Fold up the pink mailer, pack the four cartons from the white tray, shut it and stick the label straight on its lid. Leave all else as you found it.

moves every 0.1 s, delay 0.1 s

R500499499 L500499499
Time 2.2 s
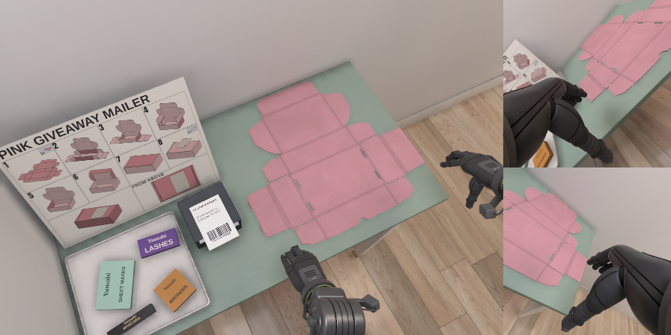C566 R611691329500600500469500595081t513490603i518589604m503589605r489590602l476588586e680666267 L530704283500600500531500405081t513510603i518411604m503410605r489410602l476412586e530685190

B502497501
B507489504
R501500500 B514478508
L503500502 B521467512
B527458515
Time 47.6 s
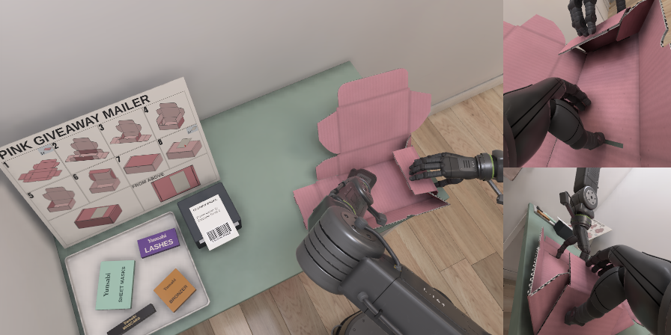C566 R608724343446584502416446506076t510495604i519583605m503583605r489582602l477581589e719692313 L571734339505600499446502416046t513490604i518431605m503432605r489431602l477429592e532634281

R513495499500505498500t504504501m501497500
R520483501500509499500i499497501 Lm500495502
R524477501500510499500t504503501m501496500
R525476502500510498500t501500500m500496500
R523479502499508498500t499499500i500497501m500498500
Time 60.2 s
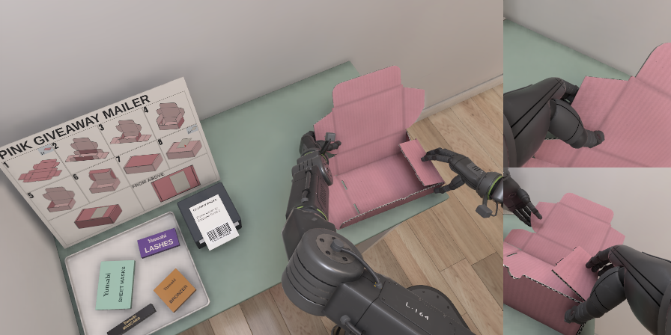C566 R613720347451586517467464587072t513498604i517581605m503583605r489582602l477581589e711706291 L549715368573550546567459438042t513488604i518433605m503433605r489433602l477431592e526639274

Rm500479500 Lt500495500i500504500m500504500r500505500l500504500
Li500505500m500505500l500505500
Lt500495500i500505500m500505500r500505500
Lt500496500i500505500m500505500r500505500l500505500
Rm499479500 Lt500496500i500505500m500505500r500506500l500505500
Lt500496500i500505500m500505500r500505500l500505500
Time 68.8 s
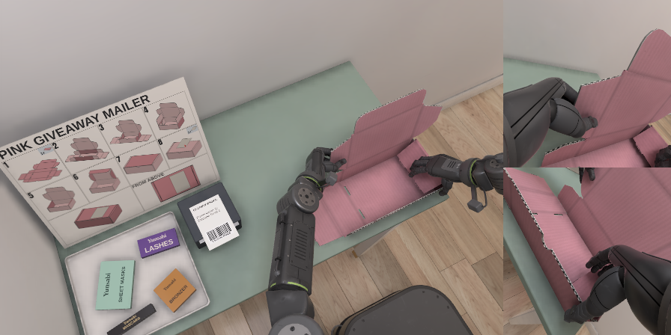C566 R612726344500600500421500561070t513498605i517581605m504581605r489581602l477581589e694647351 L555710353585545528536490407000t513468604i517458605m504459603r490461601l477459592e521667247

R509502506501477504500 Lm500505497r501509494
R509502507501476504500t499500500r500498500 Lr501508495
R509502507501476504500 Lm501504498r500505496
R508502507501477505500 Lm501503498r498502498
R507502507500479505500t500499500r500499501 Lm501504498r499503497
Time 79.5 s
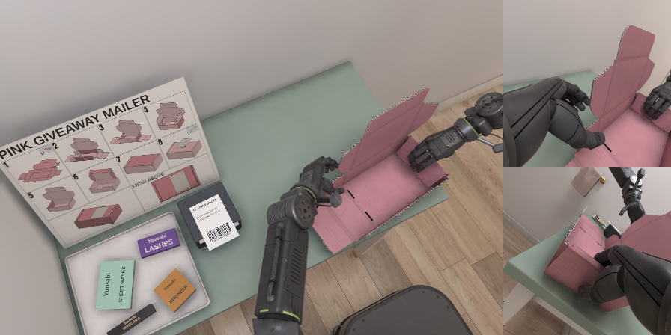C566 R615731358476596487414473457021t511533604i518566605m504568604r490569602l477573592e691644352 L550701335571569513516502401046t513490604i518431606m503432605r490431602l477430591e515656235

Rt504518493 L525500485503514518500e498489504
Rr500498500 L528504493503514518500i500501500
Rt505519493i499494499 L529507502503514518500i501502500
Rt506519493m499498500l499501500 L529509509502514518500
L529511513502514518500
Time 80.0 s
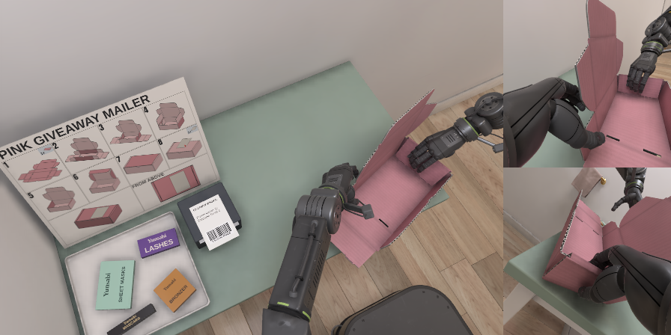C566 R615731358476596487414473456021t510533604i519564605m504568604r491570602l477574592e691644352 L559703331553584504496508400046t513490604i517431605m503432605r490431602l477430591e514651236

Rt508519492i499496499 L529511514502514518500
L530511514503514518500
Rt509519492 L530512513503513518500
Rt507521491l501499500 L531516512502514518500i501502500
Rt502525489i499494499m500498500r499497500 L530522511501514519500i502505500e514505538
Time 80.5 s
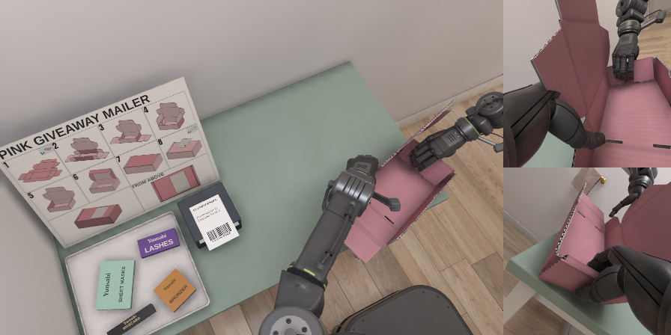C566 R616731359476596488414473457024t514527606i518561604m503567604r490568602l476575592e691644352 L570707337527596501472508404048t513491604i515428605m503432605r490431602l477430591e517652249

Ri500495500 L529532509500513518500t499498500i504503501r500501500l500501500
Rr500498500 L526539507498512516500t500490499i505510501m500503499r500504500l500504500
R501501502500500500500r500498500l500499500 L501501503499500501500t500480498i505517501m501507499
Rr500498500 Lt501473495i505522501m501509499
Rr500498500
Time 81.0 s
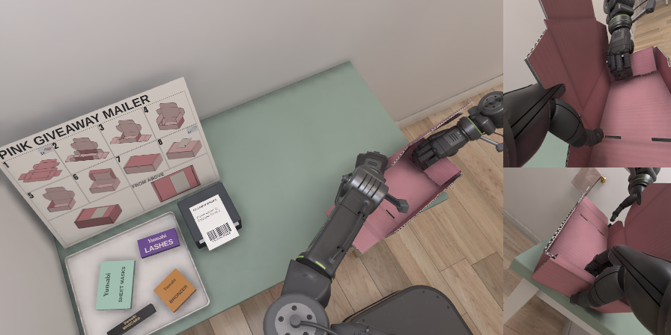C566 R617731359477597488414474457028t515521607i518558604m503565604r490565602l477573592e692643352 L573709340519598506466512407040t514481603i514422604m503434605r490434602l477433591e519653254

Rt500529489i500496499r500498500
Rt500528490r500498500l500499500 Lt500494498i502518499
Rr500498500 Lt500502501i502515500m500499500
Ri499495499r500498500 Lt499509503i502510500m500497500
Lt499512503i502508500m500496500
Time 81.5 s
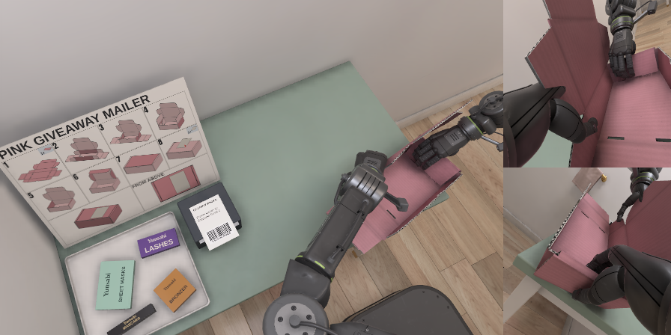C566 R618731360477597488413475457024t515524606i518558604m503565604r490563602l477572592e693643352 L573708340519598506466512407027t514471601i515424605m503438605r490435602l477433591e518653254

Rr500499500 Lt499510502i502507500
Lt499507501i502507500m500498500
Ri500497499 Lt500504501i503506501
Lt500502501i502505501
Lt500499500i501503500
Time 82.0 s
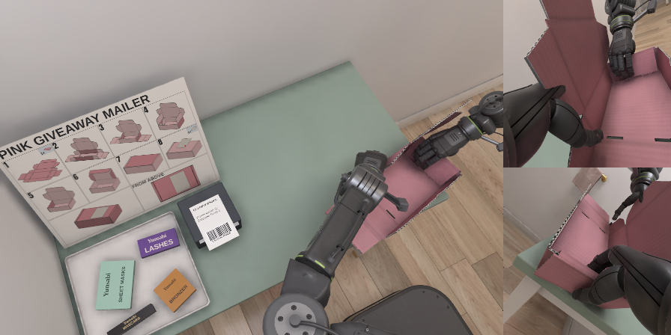C566 R618731360477597488413475457024t515525606i517557604m503565604r490562602l477572592e692643352 L572708340518598505466511407046t513486604i515422605m503434605r490435602l477433591e518653254

Lt500497499i500501500
Lt500498499i501500500m500499500r500499500l500499500
Ri500496499 Lt500500499i501499500m500498500r500498500l500498500
Lt500502500i501499500m500498500r500497500l500497500
Lt500503500i501497500m500496500r500495500l500496500
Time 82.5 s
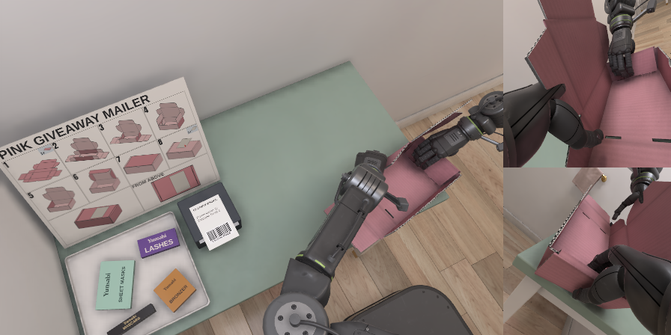C566 R618731360477597488413475457023t515525606i517557604m503565604r490562602l477572592e692643352 L572708340518598505466511407048t513486603i513419604m503432605r490434602l477432591e518653254

Rt500527490 Lt500514501i502495501m501489500r500488500l500488498
Lt500522500i503488498m501481500r500486500l500486496
Rr500501500 Lt500524497i504485495m502477499r500487500l500487495
Rt500525490 Lt500518495i505488495m501490500r500492500
Lt500508496i505493496m500499500r500494500
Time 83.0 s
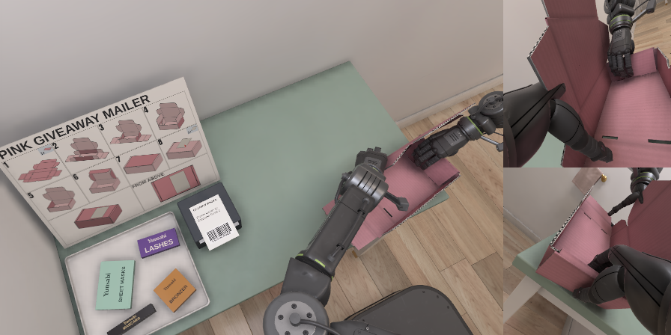C566 R618732360477597488413474457022t515526606i517557604m503565604r490563602l477572592e692643352 L573708340518598504465511407081t513512602i516403600m504409605r490417602l477415587e518653254

Rr500499500 Lt500503499i503507504m499504501
L500502501t500487504i500514506r499500500l500501501
Rt499524491 L497500503t500469506i499521507m500507501r500501500
L492498501t501454502i499526506m500511501
L488496497i500520503
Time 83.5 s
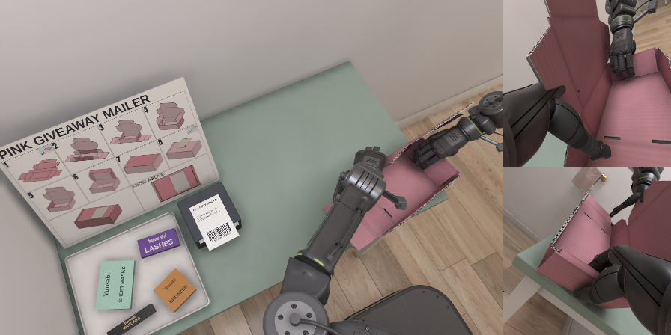C566 R618732359477597488413474457021t514527606i517557604m503565604r490562602l477572592e692643352 L572708341518598505465511407071t513499605i516415605m503415606r489414602l477414587e518652254

Rt500524491i500495499 L484494493t501477498i501518500m500512499r500503500l500502501
Rt501523491i500492498m500498500r500496499 L482492491t499498500i501511498m500513498r500509500l500507503
Rt501519493 L478488487t499505499i501509496m500512498r500514500l500511504
Rr500495499 L473484481t500497498i500512497m500517499r500516500l500514503
Ri500491498m500499500 L469482475t499520503i500484501m500486502r500489500l500494497
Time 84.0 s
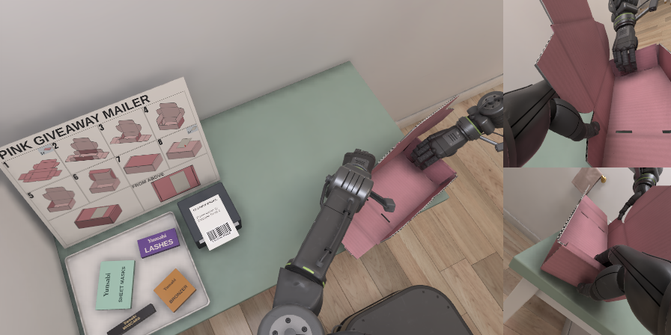C566 R617731359477597488414474457012t514537604i517558604m503563604r489564602l477572592e692643352 L563704338517598504465510407025t513475603i517440605m503435604r490425602l477424591e516650249

Rt501517493i500489497m500498500 L466481472t499520503i501486502m500497501r500506500l500502500
L466481472t500516500i501489499m500492500r500502499l500501501
Ri500487496m501500500r501494499 L466481474t500510498i500495498m500494499r500501499l500500501
L475485480t500512498i500490498m500487499r500488500l500494499
Rm500499500 Lt500516499i500485499m500484500r500484500l500490496
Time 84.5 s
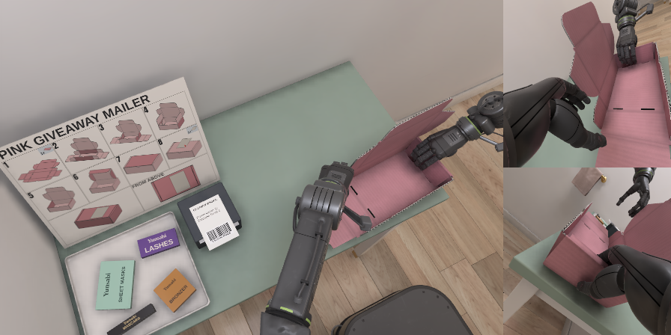C566 R617731359477597488414474457010t515538604i517559605m504562604r490561602l477572592e692643352 L549696326517599504465509407056t512495605i518425606m503426606r490425602l476423591e513645234

Rt498514494i500487496r500497500l500499500 Ll500491496
hold
hold
hold
hold
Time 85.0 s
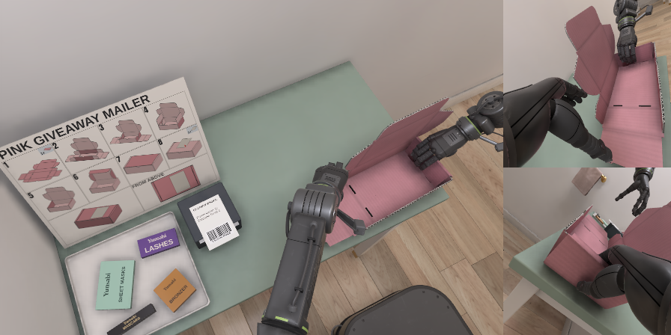C566 R617731359477597488414474457010t515538604i517559605m503562605r490561602l477571592e692643352 L547695325517599503465509407081t512509604i518412605m503413606r490412602l477414587e513644230

hold
Rr500496499l500499500 L501499498
hold
Rt498513494
hold
hold
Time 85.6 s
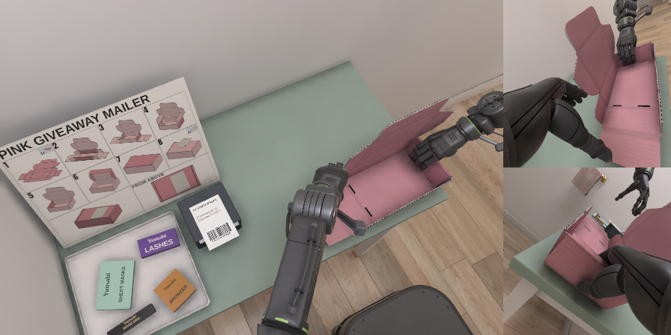C566 R617731359477597488414474457010t515538604i517559605m503562605r489561602l477570592e692643352 L547695324517599503465509407081t512509604i518412605m503413606r490412602l477414587e513643230

R495499502 L509500507500501501500t500493501i500504501m500502500r500503500l500503502e500498512
R490499505 L518502515499502503500t500488501i500509501m500508500r500509500l500508504
R487499507e489509500 L524507520499503504500t500486500i500512500m500511499r500511500l500510504
R486500507 L525513520498503505500t500489500i500510500m500511500r500511500l500510503
R487500506 L524516519499503505500t500496500i500510500m500511500r500511500l500508501
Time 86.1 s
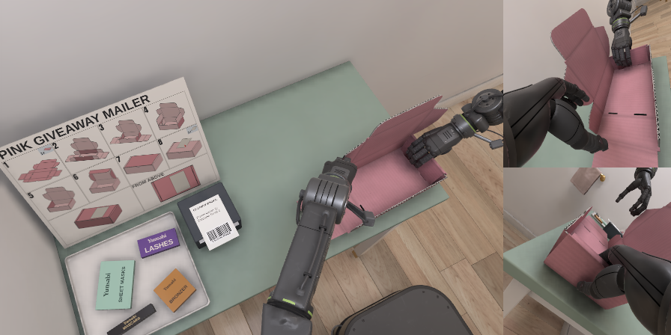C566 R613731361477597488414474457010t515538604i517559605m503562605r489561602l477570592e689644352 L552697329514599502462507408060t513496605i518424606m503422605r490422602l477423591e513643236

R487499506 L524518518499503505500t500496500i500504500m500505500r500504500
R487499506e488510499 L523518517499503504500t500497500i500503500m500505500r500504500
R486499506e489511498 L522519518499503504500t500494500m500501500
R486499506 L522519518499503504500t501484498i500507499m500504499
R487499506 L522518517499502504500t500498500i500501500m500502500
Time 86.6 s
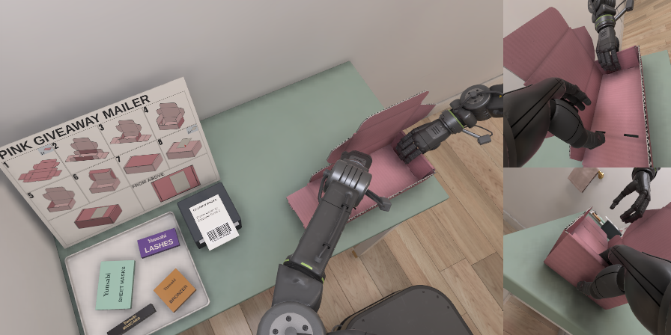C566 R607731364477597488414474457010t515538604i517559605m503562605r489561602l477570592e684648351 L562705338507600499457502410045t513488605i518431606m503431605r490430602l476429591e516647250

R492499504 L516512511t500505500m500501500
L508505505500501502500i500498500m500499500
L502501500t500504500
R500499499t497513495i500486496r501495499l500499500
hold
